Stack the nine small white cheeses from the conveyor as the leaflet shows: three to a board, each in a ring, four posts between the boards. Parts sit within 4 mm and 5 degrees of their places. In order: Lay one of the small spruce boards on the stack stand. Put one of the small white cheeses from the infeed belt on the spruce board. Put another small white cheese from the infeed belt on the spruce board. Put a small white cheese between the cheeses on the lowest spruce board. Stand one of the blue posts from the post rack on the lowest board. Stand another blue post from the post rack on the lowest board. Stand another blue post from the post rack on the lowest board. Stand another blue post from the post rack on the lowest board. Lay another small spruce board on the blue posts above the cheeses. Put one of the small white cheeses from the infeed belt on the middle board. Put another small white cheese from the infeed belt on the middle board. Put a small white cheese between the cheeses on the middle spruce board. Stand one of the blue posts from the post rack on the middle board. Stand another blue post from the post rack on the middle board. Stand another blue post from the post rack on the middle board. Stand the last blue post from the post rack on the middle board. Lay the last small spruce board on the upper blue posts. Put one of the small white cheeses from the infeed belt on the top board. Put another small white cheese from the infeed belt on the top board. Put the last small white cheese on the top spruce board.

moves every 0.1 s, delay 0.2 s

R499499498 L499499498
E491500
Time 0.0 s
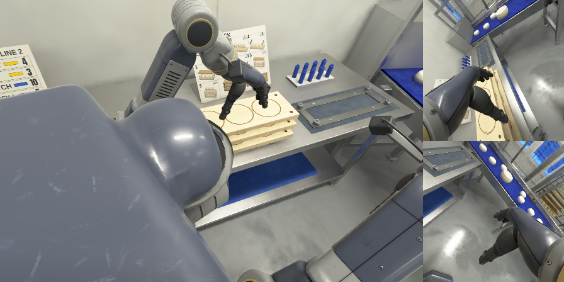C549 R590595293500600500591500541096t515488623i521606624m504606625r487607622l472604602e521598252 L520584350500600500409500459096t515512623i521394624m504394625r487393622l472396602e449593338 E566549

E470501
R500500499 E439502
E406504
E380505
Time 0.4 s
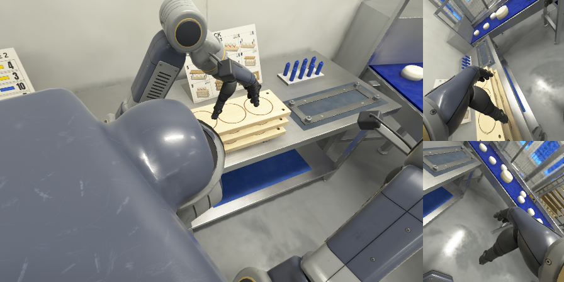C549 R586595300500600500588500547096t515488623i521606624m504606625r487607622l472604602e519598253 L512584351500600500412500453096t515512623i521394624m504394625r487393622l472396602e442593334 E562549

E363506
E358505
E364505
E383504
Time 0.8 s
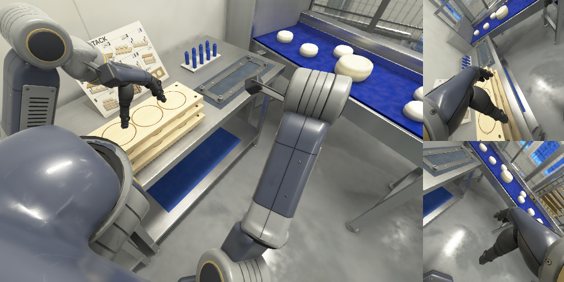C550 R540595334500600500553500585096t515488623i521606624m504606625r487607622l472604602e506597260 L450583341500600500447500415096t515512623i521394624m504394625r487393622l472396602e398593291 E532550

E411504
E446502
hold
hold
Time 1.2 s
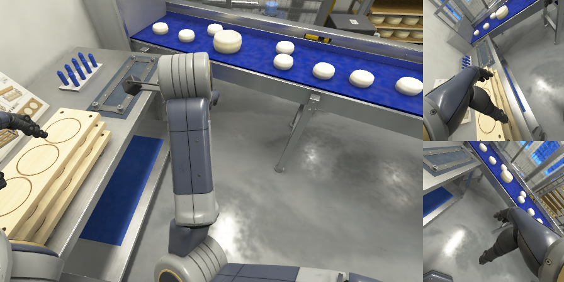C551 R486595341500600500506500600096t515488623i521606624m504606625r487607622l472604602e491597260 L404583305500600500494500400096t515512623i521394624m504394625r487393622l472396602e382593236 E503551

hold
hold
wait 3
R501498499
R502497501501501501500
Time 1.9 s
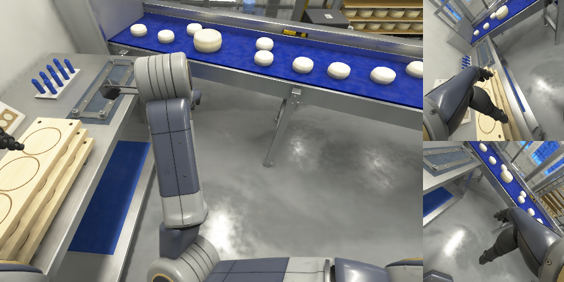C551 R480595340500600500500500600096t515488623i521606624m504606625r487607622l472604602e490597260 L400583299500600500500500400096t515512623i521394624m504394625r487393622l472396602e382593230 E500552

R504495504502501502500e502501506
R506492506503502503500e504502510
R507489509503503504500e505502513
R508487511504503505500e507502516
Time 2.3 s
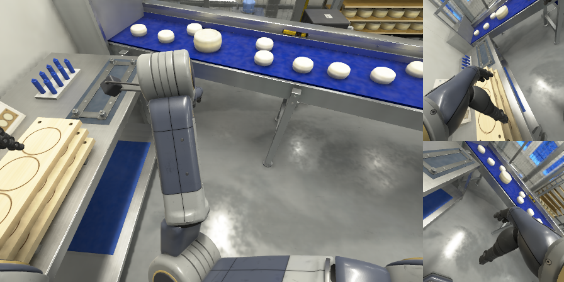C551 R481593342498600502502498600096t515488623i521606624m504606625r487607622l472604602e490597261 L400583299500600500500500400096t515512623i521394624m504394625r487393622l472396602e382592230 E500552

R509485512505503506500e508503518
R511483513506504506500e510503520
R513481514507504506500e513503523 L501499499
R514480515507504507500e516504525
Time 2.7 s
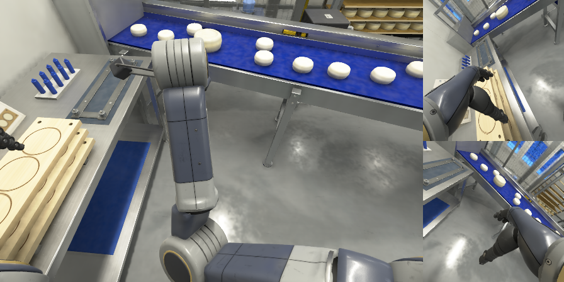C551 R484587348491599509507492599096t515488623i521606624m504606625r487607622l472604602e493598268 L400583299500600500500500400096t515512623i521394624m504394625r487393622l472396602e382592230 E500552

R515479515507503507500e518504526
R516479514507503507500e521504527
R517480512508503506500e525505527
R517482511508502506500e528505527
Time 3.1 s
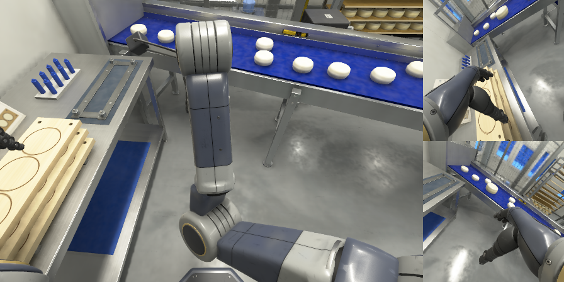C551 R490578355482596520514482597096t515488623i521606624m504606625r487607622l472604602e500600279 L400583299500600500500500400096t515512623i521394624m504394625r487393622l472396602e382593230 E500552

R517484509507501505500e531505526
R517487507506501504500e534504525
R517491505504501503500e538504523
R518496503503500502500e541504521
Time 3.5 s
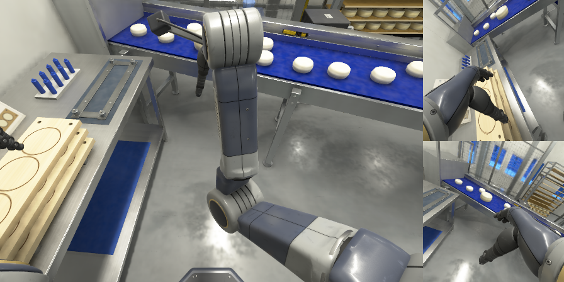C551 R496570361476592532519473594096t515488623i521606624m504606625r487607622l472604602e512602291 L400583299500600500500500400096t515512623i521394624m504394625r487393622l472396602e382593229 E500552

R518501501502499501500e543505518
R518506500e545504514
R521510499499499499500e547503511 L501499499
R524512497498498498500e547502507
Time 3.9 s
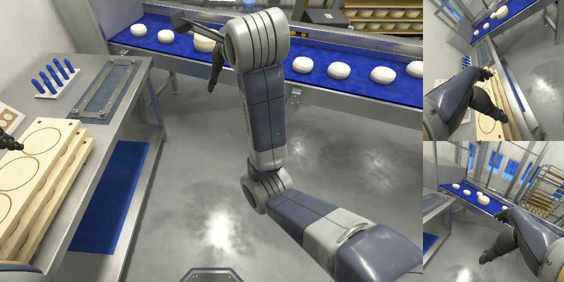C551 R504569362474590535519469593096t515488623i521606624m504606625r487607622l472604602e530604300 L400583299500600500500500400096t515512623i521394624m504394625r487393622l472396602e382593229 E500552

R528514496498498497500e547502503
R531514496498499496500e548501500
R534513495498499495500e547499497
R537512494498498494500e546498493
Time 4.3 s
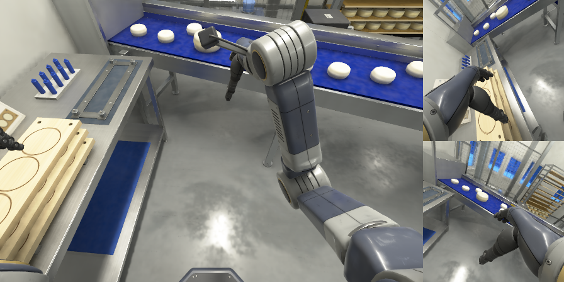C551 R515576361477592533516471594096t515488623i521606624m504606625r487607622l472604602e552605303 L400583299500600500500500400096t515512623i521394624m504394625r487393622l472396602e382593229 E500552

R538512493498498493500e544498489
R538512491498498493500e542498486
R537513489497498493500e541498483
R535514487496498494500e538497481
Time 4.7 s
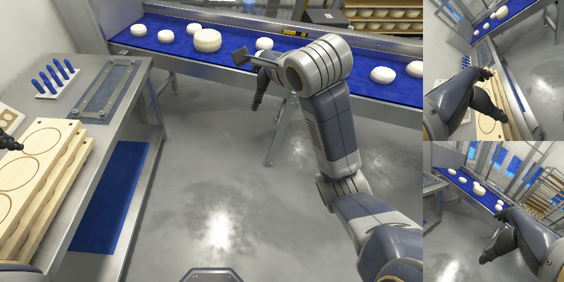C551 R531582359486595529511472595096t515488623i521606624m504606625r487607622l472604602e572605299 L400583299500600500500500400096t515512623i521394624m504394625r487393622l472396602e382593229 E500552

R533515485495498494500e535497479
R531516483495499495500e532498477
R529516482495499496500e529498475
R526516481494498496500e526498475
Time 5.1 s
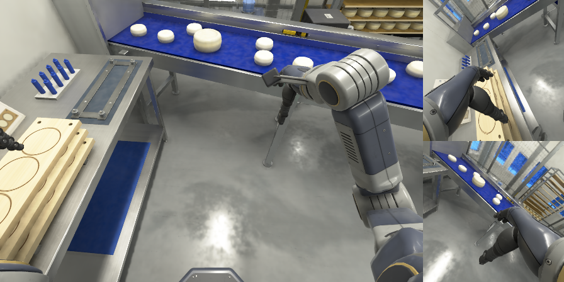C551 R546589353494597523506477597096t515488623i521606624m504606625r487607622l472604602e589605291 L400583299500600500500500400096t515512623i521394624m504394625r487393622l472396602e382593229 E500552

R523515480494498497500e523497475
R520515480494499498500e520497475
R518514480494499498500e517498476
R516513481494499499500e514498478
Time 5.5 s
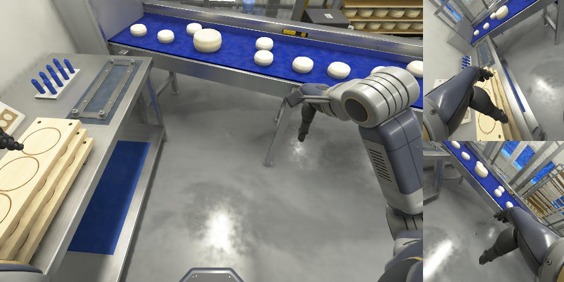C551 R557596344499599515502485599096t515488623i521606624m504606625r487607622l472604602e601604279 L400583299500600500500500400096t515512623i521394624m504394625r487393622l472396602e381593230 E500552

R514512482495499499500e512498479
R511510483495499499500e510498481
R509508485496499500500e507498484
R507507487496500500500e507500486
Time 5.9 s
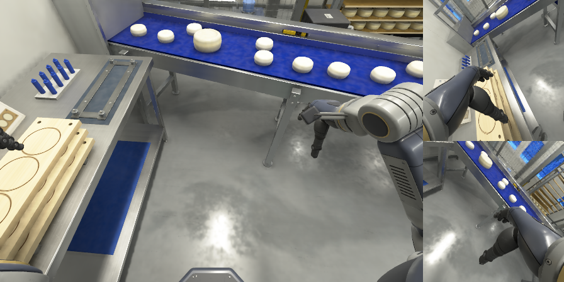C551 R564602336501600507501493600096t515488623i521606624m504606625r487607622l472604602e608604268 L400583299500600500500500400096t515512623i521394624m504394625r487393622l472396602e381593230 E500552

R506506489497500500500e505499489
R504505491498500500500e504499490
R503503493498500500500
R502501496
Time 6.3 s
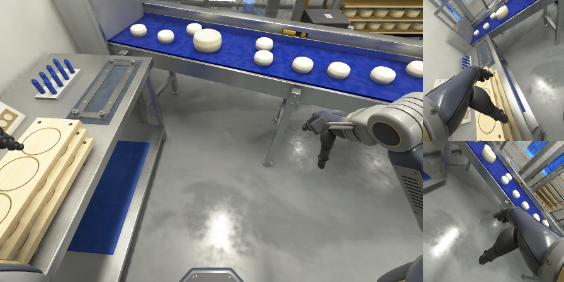C551 R567605331501600501500499600096t515488623i521606624m504606625r487607622l472604602e610603262 L400583299500600500500500400096t515512623i521394624m504394625r487393622l472396602e381593230 E500552

hold
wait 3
R501499498
hold
hold
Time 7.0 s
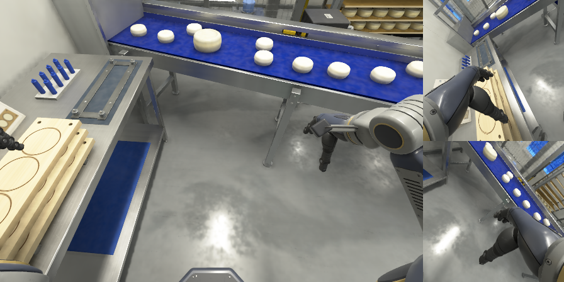C551 R567606329500600500500500600096t515488623i521606624m504606625r487607622l472604602e611603260 L400583299500600500500500400096t515512623i521394624m504394625r487393622l472396602e381593230 E500552

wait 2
L500501498
L499504497499499499500
L499507496498498498500
L498510495497498497500e504504492
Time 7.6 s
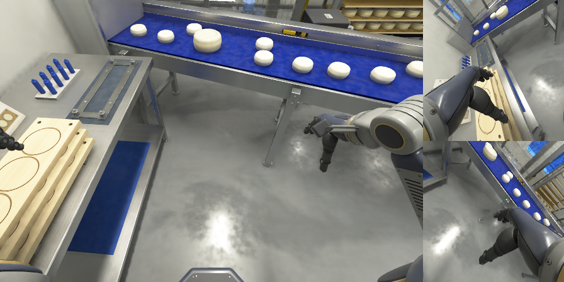C551 R567606329500600500500500600096t515488623i521606624m504606625r487607622l472604602e611603260 L400583299500600500500500400096t515512623i521394624m504394625r487393622l472396602e382593229 E500552

L498513494497497497500e505504489
L498515493496497496500e506507489
L498518491496497495500e509508488
L498521490495496495500e511509485
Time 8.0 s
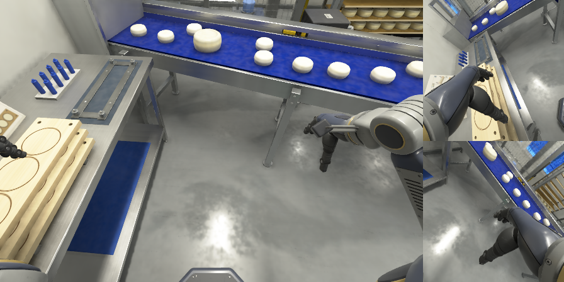C551 R567606329500600500500500600096t515488623i521606624m504606625r487607622l472604602e611603260 L399588297504600496503495400096t515512623i521394624m504394625r487393622l472396602e383595226 E500552

L500523489495495494500e513510485
L502525488495495492500e515511484
L503527487494495492500e516512483
L505529486494495491500e519513484
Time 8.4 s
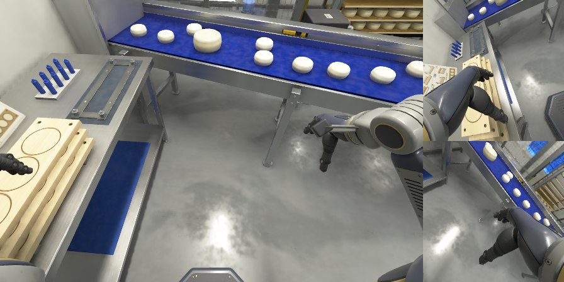C551 R567606329501600500500500600096t515488623i521606624m504606625r487607622l472604602e611603260 L399597293514598489509487401096t515512623i521394624m504394625r487393622l472396602e388599220 E500552

L508530486494495490500e521514484
L511531486494495489500e523514484
L514531487495495489500e526514485
L518530488496495488500e528515486
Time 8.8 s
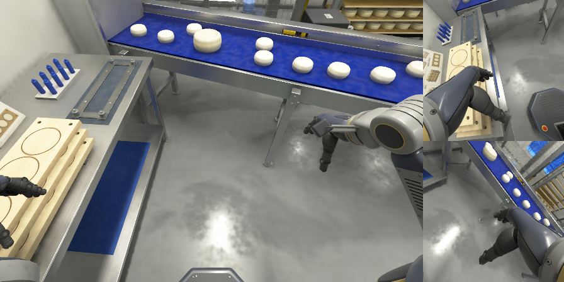C551 R567606329500600500500500600096t515488623i521606624m504606625r487607622l472604602e611603260 L402610287529594481514476404096t515512623i521394624m504394625r487393622l472396602e397605212 E500552

L522529490496495487500e529515488
L525528492497495487500e531515491
L528526495498496487500e533516494
L531523499500497487500e534516498
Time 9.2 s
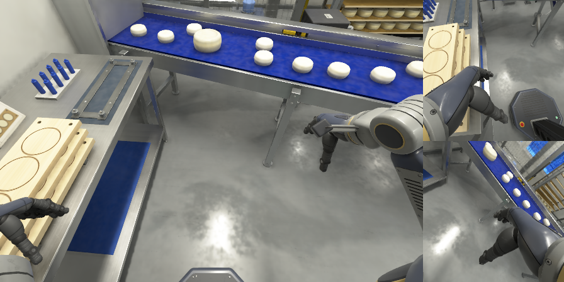C551 R567606329500600500500500600096t515488623i521606624m504606625r487607622l472604602e611603260 L410624282548585478516467407096t515512623i521394624m504394625r487393622l472396602e409612206 E500552

L533520504501497487500
L534516508502497487500
L535511512503498487500e534515508
L535507516505498488500e533515513
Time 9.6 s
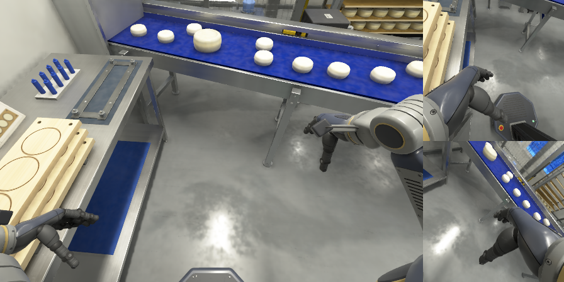C551 R567606329500600500500500600096t515488623i521606624m504606625r487607622l472604602e611603260 L425635282566573480513463408096t515512623i521394624m504394625r487393622l472396602e425619205 E500552

L533502521506499489500e531514516
L531497525507499490500e528513520
L528493528509499492500e525512522
L525489530510500494500e522511525
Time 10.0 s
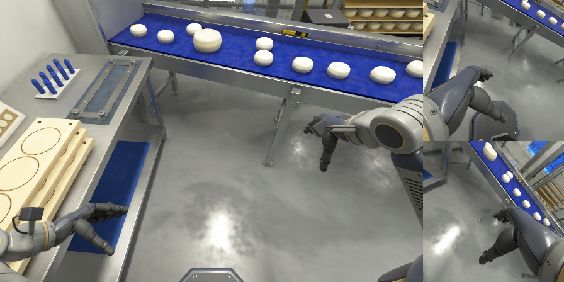C551 R567606329500600500500500600096t515488623i521606624m504606625r487607622l472604602e611603260 L441638290579560486509467406096t515512623i521394624m504394625r487393622l472396602e439626210 E500552

L521485531510500495500e518510528
L517481532511500497500e513509529
L513478533511500499500e509508530
L508476532511500501500e504506531
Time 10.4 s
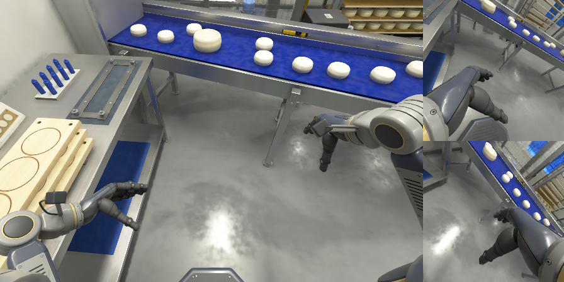C551 R567606329500600500500500600096t515488623i521606624m504606625r487607622l472604602e611603260 L453633304585552494506480402096t515512623i521394624m504394625r487393622l472396602e449631221 E500552

L504475531512500502500e499505530
L502475529511500504500
L498476527510500506500
L496476524510500508500e486501527
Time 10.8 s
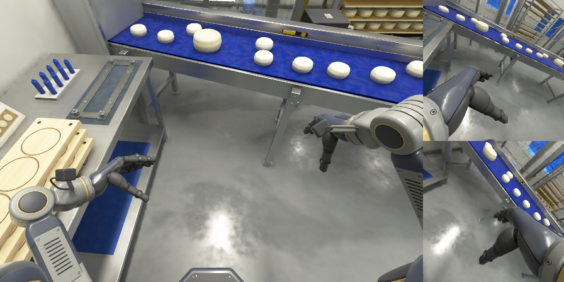C551 R567606329500600500500500600096t515488623i521606624m504606625r487607622l472604602e611603260 L457624317585553502506495400096t515512623i521394624m504394625r487393622l472396602e451634235 E500552

L493478522510500509500e481499523
L489479520509500511500e476498522
L488483516507500512500e474497519
L487487514506499513500e474496515
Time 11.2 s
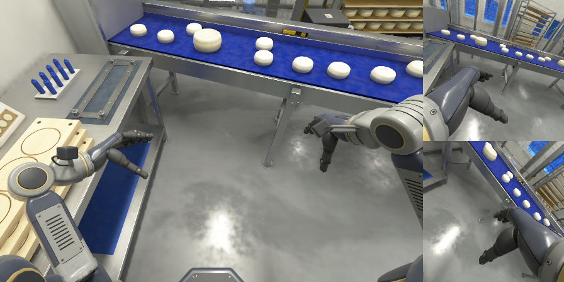C551 R567606329500600500500500600096t515488623i521606624m504606625r487607622l472604602e611603260 L455613331578562511505513401096t515512623i521394624m504394625r487393622l472396602e445634247 E500552

L485490511505499514500e472494511
L485493508503499514500e471493507
L483497506502499514500e471492504
L482500504501499514500e471491501
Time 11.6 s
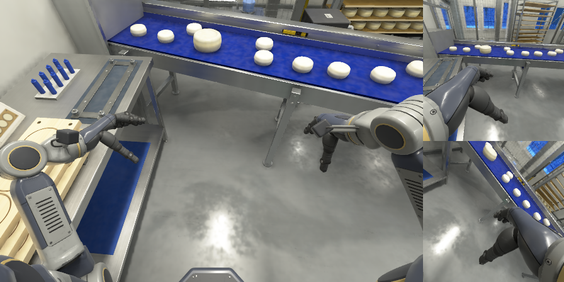C551 R567606329500600500500500600096t515488623i521606624m504606625r487607622l472604602e611603259 L449607338564575518501522403096t515512623i521394624m504394625r487393622l472396602e433632254 E500552

L481503502500498514500e471491498
L481506500498498513500e472490495
L480508498497498513500e473489493
L479509497497498512500e475489491
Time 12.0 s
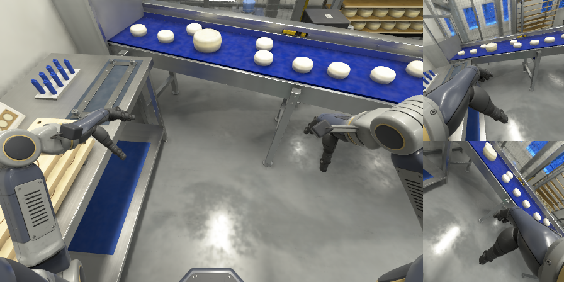C551 R567606329500600500500500600096t515488623i521606624m504606625r487607622l472604602e611603259 L440608341545587520498523403096t515512623i521394624m504394625r487393622l472396602e420628255 E500552

L480511495497498512500e477489489
L480512493496499511500e479488488
L480513491495499510500e481488488
L481513491495498509500e483489487
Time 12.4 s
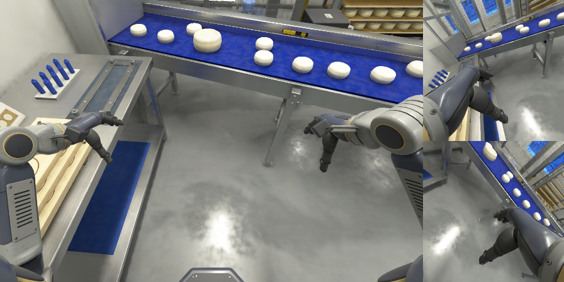C551 R567606329500600500500500600096t515488623i521606624m504606625r487607622l472604602e611603259 L431613340527595517497518402096t515512623i521394624m504394625r487393622l472396602e409624251 E500552

L483513490495498508500e485490487
L484512490495498508500e486490488
L485511490496498507500e488491489
L487510490496499506500e490492490
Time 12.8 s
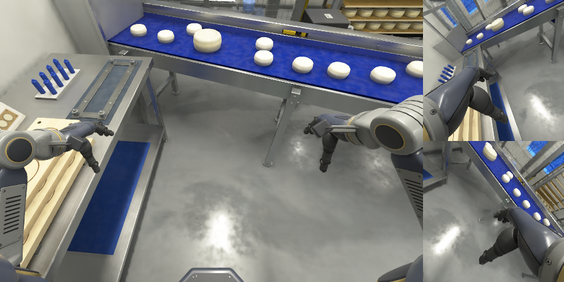C551 R567606329500600500500500600096t515488623i521606624m504606625r487607622l472604602e611603259 L422619336513599510497510401096t515512623i521394624m504394625r487393622l472396602e401619245 E500552

L488509491496499505500e492492491
L490507492497499504500e494493492
L492506493497499503500e495495494
L494504494498499502500e496496496
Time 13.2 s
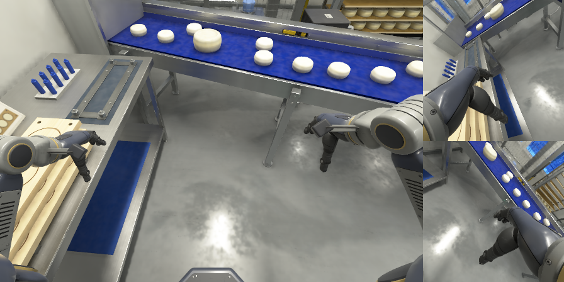C551 R567606329500600500500500600096t515488623i521606624m504606625r487607622l472604602e611603260 L415624332504600503499503400096t515512623i521394624m504394625r487393622l472396602e397615240 E500552

L496503495
L499501497499500501500
hold
L500499499500500500500
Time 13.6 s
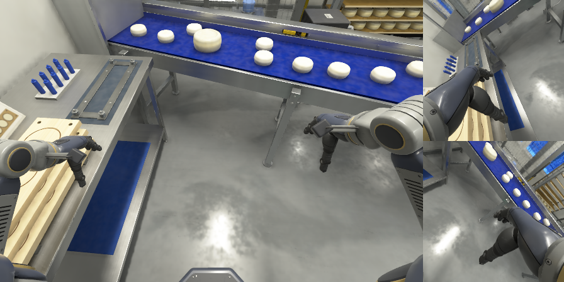C551 R567606329500600500500500600096t515488623i521606624m504606625r487607622l472604602e611603260 L412626329500600501500501400096t515512623i521394624m504394625r487393622l472396602e396614237 E500552

hold
hold
hold
hold
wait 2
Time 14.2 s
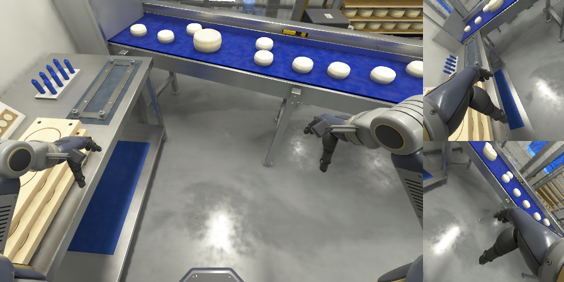C551 R567606329500600500500500600096t515488623i521606624m504606625r487607622l472604602e611603260 L412626329500600500500500400096t515512623i521394624m504394625r487393622l472396602e396614237 E500552

R500501499 L500501499
R500506499e501507499 L500506499e499506500
R500513498e501513500 L500513498e498513500
R500516498e501516501 L500515499e498516501
R500511499e500512501 L500511499e499512501
Re500505501
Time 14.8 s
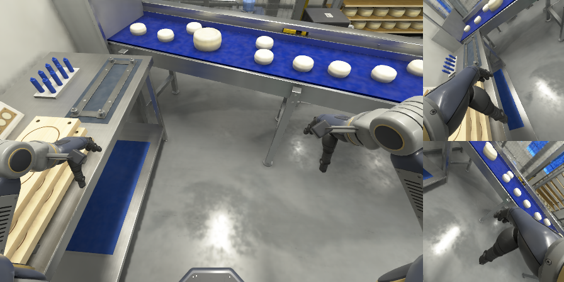C551 R567606329500600500500500600096t515488623i521606624m504606625r487607622l472604602e611603259 L412626329500600500500500400096t515512623i521394624m504394625r487393622l472396602e396614237 E500552

R500500499
hold
hold
hold
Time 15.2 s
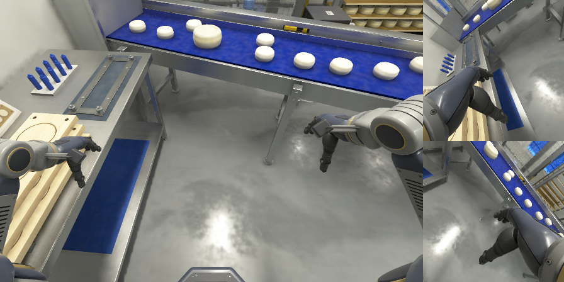C551 R567606329500600500500500600096t515488623i521606624m504606625r487607622l472604602e611603259 L412626329500600500500500400096t515512623i521394624m504394625r487393622l472396602e395613237 E500552

Lt500502500i500497499m500499500
Lt500508496i500490495m500494497r500497499l500499499
Lt500516491i500483489m500487492r500492495l499494496
Lt503520487i500480485m500480486r500482488l498487490
Lt500516488m500486489r500481486l498484486
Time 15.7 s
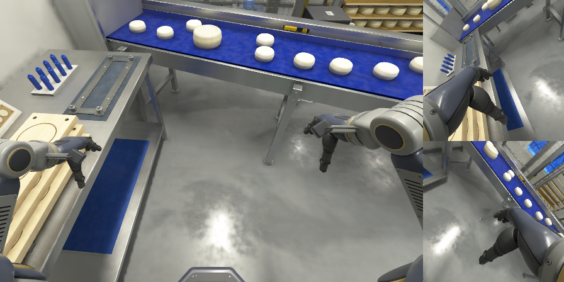C551 R567606329500600500500500600096t515488623i521606624m504606625r487607622l472604602e611603259 L412626329500600500500500400096t515515622i521391623m504392625r487393621l472396602e395613237 E500552

Lt501509492i500491492m500491493l498485486
Lt498504496m500494495r500493494l499491490
Lt497501498r500497497
Lt499500499m500498498l499496496
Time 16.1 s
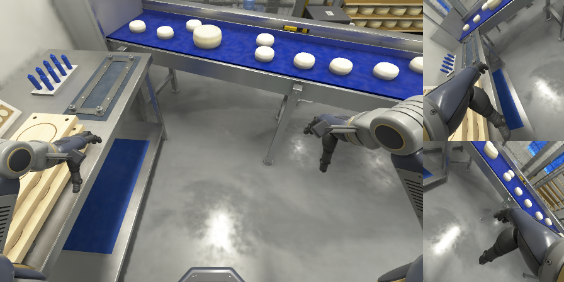C551 R567606329500600500500500600096t515488623i521606624m504606625r487607622l472604602e611603260 L412626329500600500500500400096t516535608i521371608m504374611r487373607l470381591e395613237 E500552

Rt500498500i500503499m500501500 Lr500499499l499497496
Rt500492496i500510495m500506497r500503499l500501499
Rt500484491i500515491m500511493r500509495l499506496
Rt501480487i500520485m500518487r500518488l498513490
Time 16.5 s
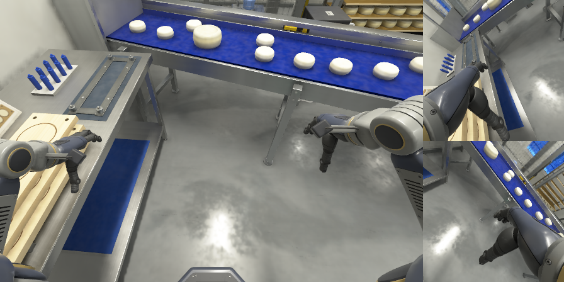C551 R567606329500600500500500600096t515487623i521606624m504606625r487607622l472604602e611603260 L412626329500600500500500400096t515536606i521370607m504370608r487370605l469376584e395613237 E500552

Rt500484487i500517487m500518486r500519486l498516486
Rt502491492l498515486
Rt500496496i500504495m500506495r500507493l499509490
Rr500503497
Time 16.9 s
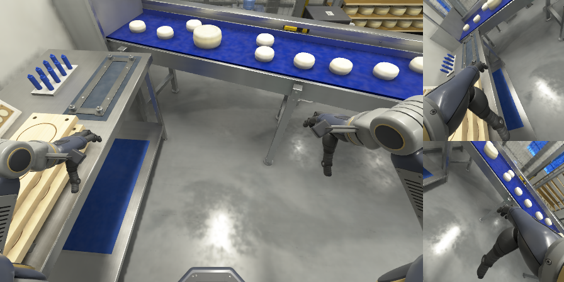C551 R567606329500600500500500600096t515467610i521626612m504624613r487623611l470615594e611603260 L412626329500600500500500400096t515536606i521370607m504370608r487369604l469375583e395613237 E500552

Rl499504496
Rl499503496 B502499502
B505497508
B510494515
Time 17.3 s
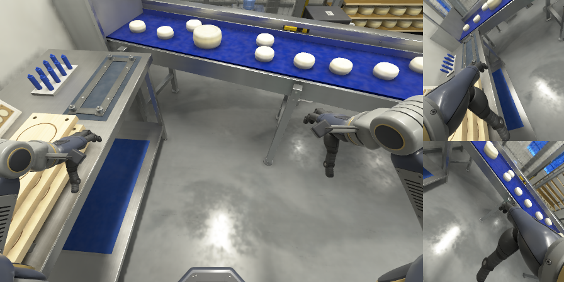C551 R567606329500600500500500600096t516463607i521629607m504630608r487630605l470623586e611603260 L412626329500600500500500400096t515536606i521370607m504370608r487369604l469375583e395613237 E500552

B515491522
B520488528
B525485535
B530483541
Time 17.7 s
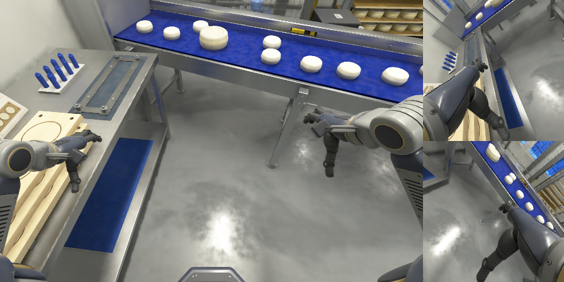C551 R567606329501600500500500600096t516463607i521630607m504630608r487630605l469625583e611603260 L412626329500600500500500400096t515536606i521370607m504370608r487369604l469375583e396613238 E500552

B534481547
B537479553
B541478558
B545476562
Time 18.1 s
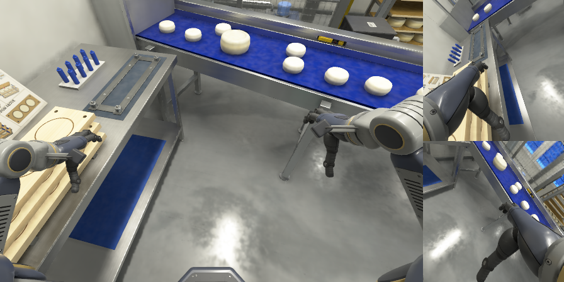C551 R567606329500600500500500600096t516463607i521630607m504630608r487630605l469625583e611603260 L412626329500600500500500400096t515536606i521370607m504370608r487369604l469375583e395613238 E500552

B548474567
B550473571
B553472574
B555471577
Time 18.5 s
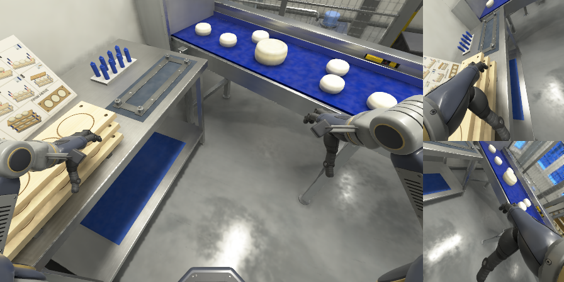C551 R567606329500600500500500600096t516463607i521630607m504630608r487630605l469625583e611603260 L412626329500600500500500400096t515536606i521370607m504370608r487369604l469375583e395613238 E500552

B556470579
B558470580
B559470581
B559470582
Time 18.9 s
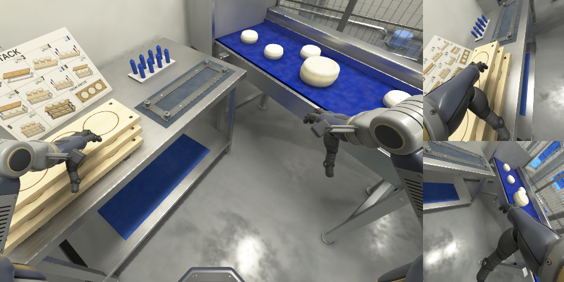C551 R567606329500600500500500600096t516463607i521630607m504630608r487631605l469625583e611603260 L412626329500600500500500400096t515536606i521370607m504370608r487369604l469375583e395613237 E500552

B558469581
B558470580
B557470579
B555471577
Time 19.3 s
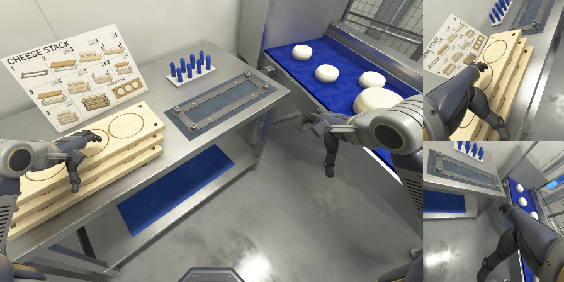C551 R567606329500600500500500600096t516463607i521630607m504630608r487631605l469625583e611603260 L412626329500600500500500400096t515536606i521370607m504370608r487369604l469375583e395613237 E500552

B553472575
B551473571
B548474567
B545476563
